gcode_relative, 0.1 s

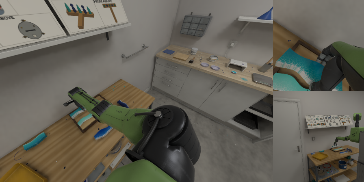R 711 -181 959, -17 5 -98, 98 -12 -18, 49, tips 14 14 124, 23 77 125, 6 78 125, -10 43 55. Base. Head -57 46. Camera 94 -68 1604, 38 -59 -72, -84 -54 0

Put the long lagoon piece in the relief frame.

G91 G1 X-0.1 Y0.3 Z-8.9 A0.0 B0.0 C0.0 S34.6
